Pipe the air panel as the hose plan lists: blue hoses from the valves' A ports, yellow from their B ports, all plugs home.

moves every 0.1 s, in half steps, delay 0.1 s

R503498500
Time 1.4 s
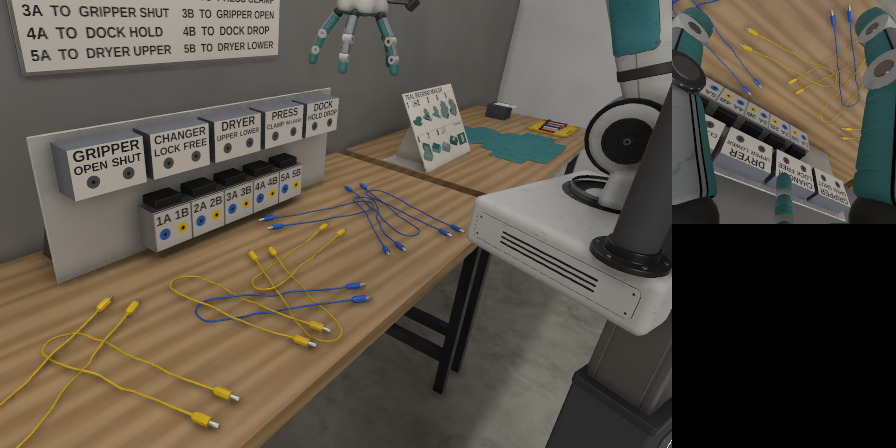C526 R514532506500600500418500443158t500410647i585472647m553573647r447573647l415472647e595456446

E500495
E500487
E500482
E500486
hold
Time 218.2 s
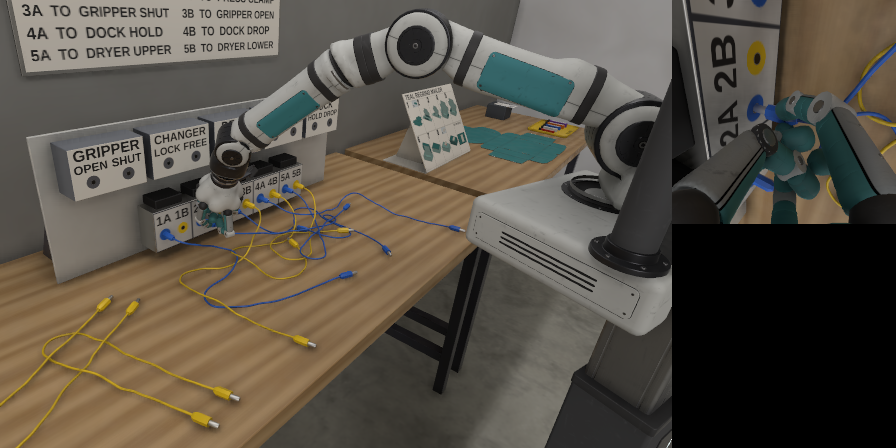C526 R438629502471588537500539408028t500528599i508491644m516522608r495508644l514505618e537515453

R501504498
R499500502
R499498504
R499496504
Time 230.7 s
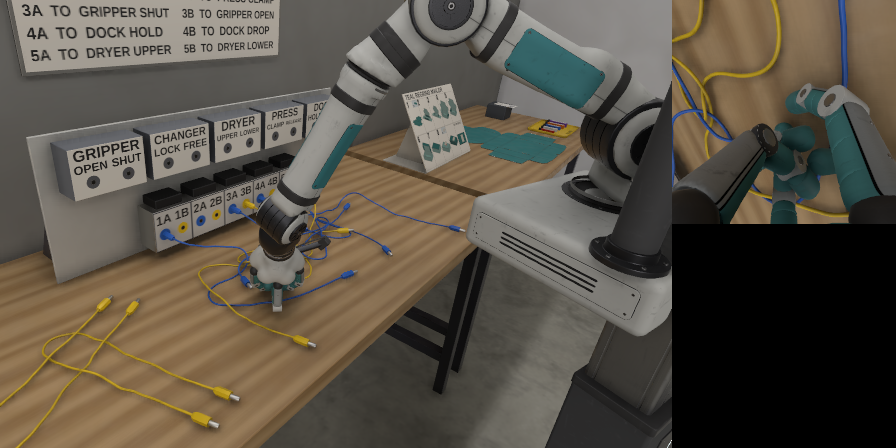C526 R480642461492587549454540421030t500529599i517493647m516522608r493510646l514505618e539501430

hold
Ri500501500r498503500
hold
hold
hold
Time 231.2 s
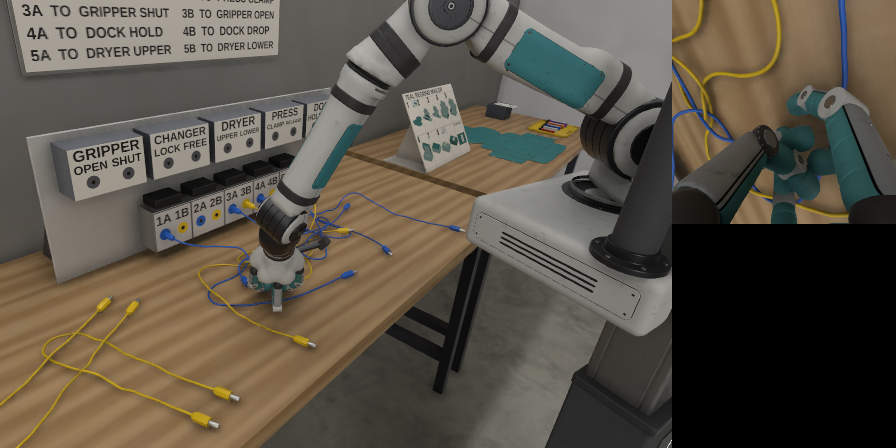C526 R480642461492587549454540421033t500529599i517494647m516522608r489514647l514505619e539501430

hold
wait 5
R503486500500490500500
R503474500500480500500
R500466500502474501500
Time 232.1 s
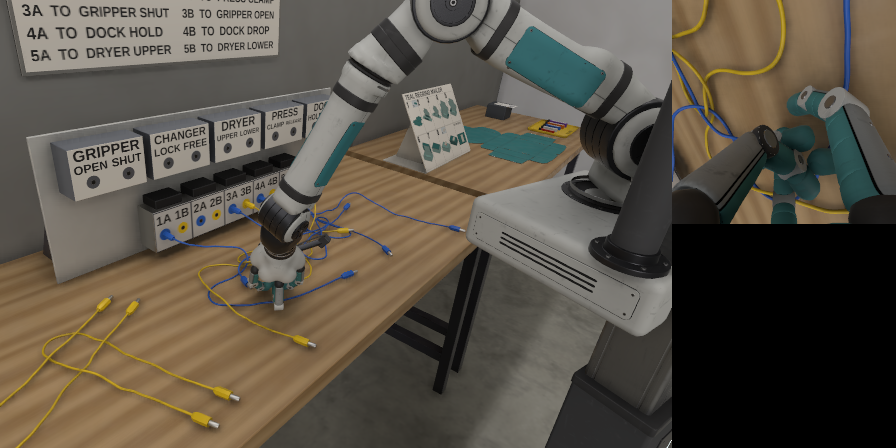C526 R480639461487587548462541417033t500529599i517494647m516522608r489514647l514505619e541498430

R496466499500472500500
R489470498500474500500
R482474500500474500500
R477476499500472500500
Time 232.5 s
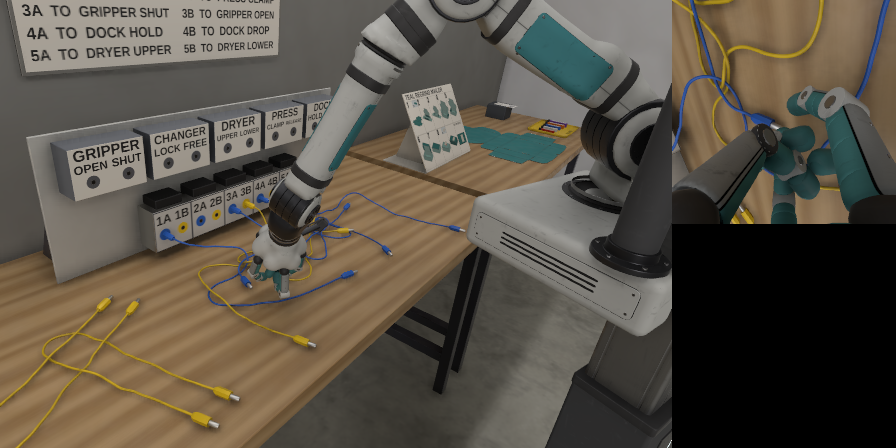C526 R477634461478587545478541411033t500529599i517494647m516522608r489514647l514505618e544492431

R474478499499472502500
R474482499499476502500
R477484499500480500500
R489490498502488501500
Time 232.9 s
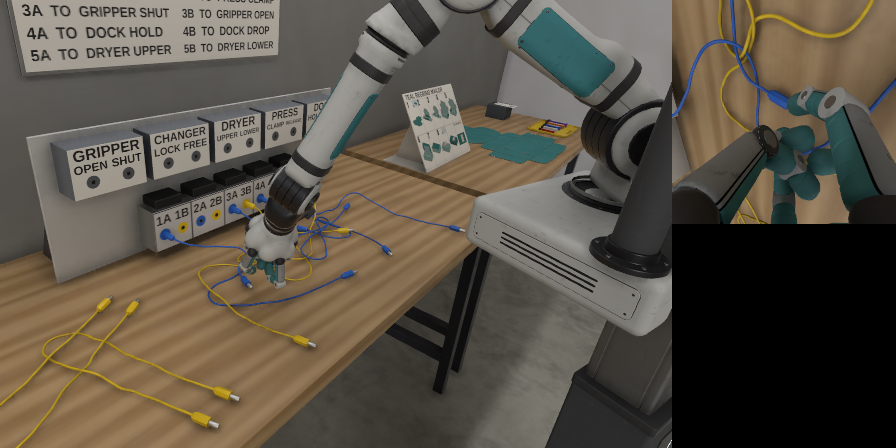C526 R470630461470587540496540409033t500529598i517494647m516522608r489514647l514505619e545490432

R498494499
hold
hold
R498478511
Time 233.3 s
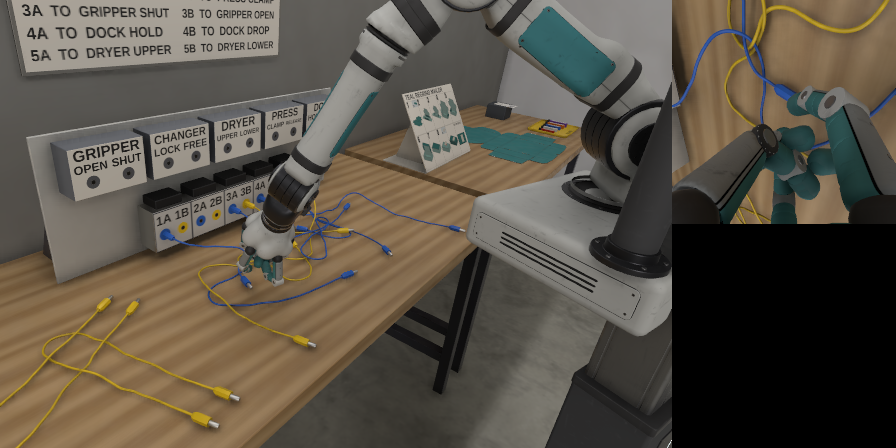C526 R470629461469586540497541409033t500529599i517494647m516522608r489514647l514505618e546490432

R493458523499504502500
R490464531495524506500
R488480532490546512500
R489492525486562517500
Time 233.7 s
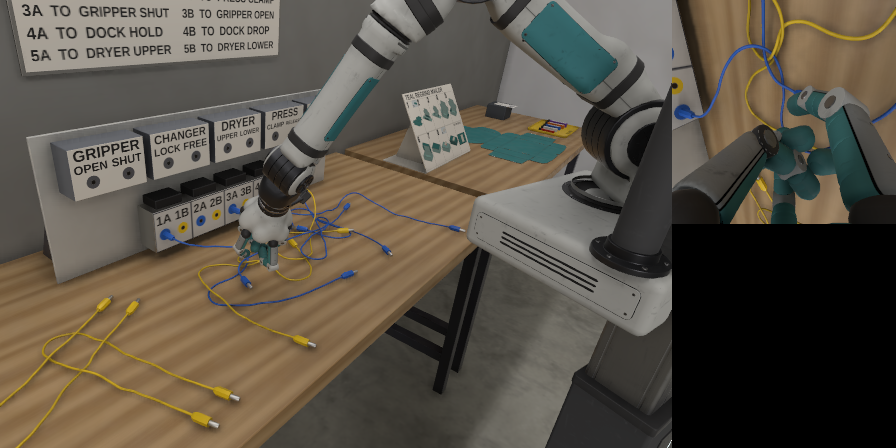C526 R467623468474587542472534410033t500529598i517494647m516522608r489514647l514505619e547488435

R493494518484572518500
R497496513483574520500
R498498511483574520500
R498498509484574518500
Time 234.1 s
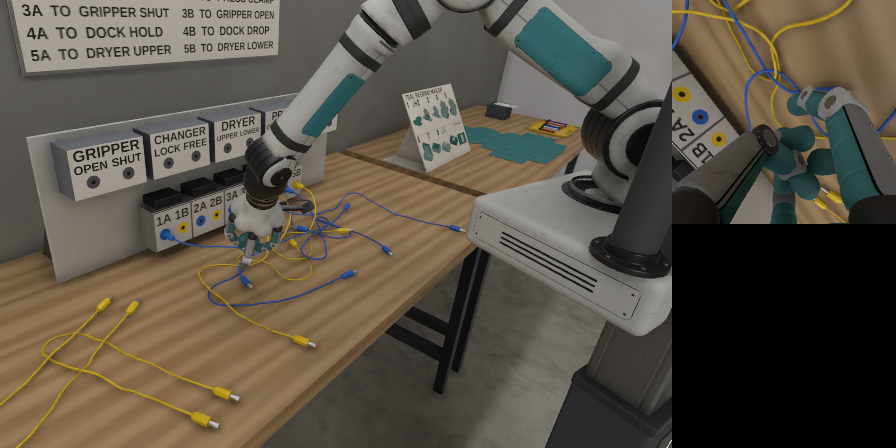C526 R466623470483589542428519433033t500529599i517494647m516522608r489514647l514505619e545491436

R498496509486574517500
R498498509484572515500
R498498509483572517500
R499500507483574514500
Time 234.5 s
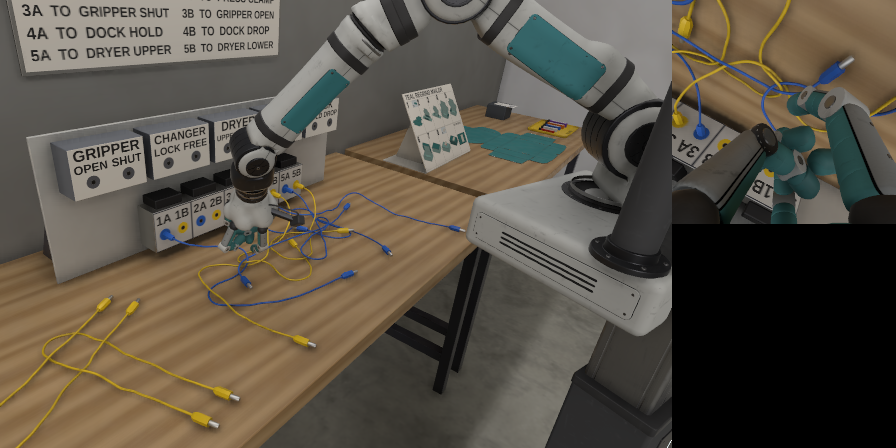C526 R466623472496593536401500488033t500529598i517494647m516522608r489514647l514505619e543495438

R499500507484574513500
R498500509482574511500
R499500507481574510500
R499498507481574510500
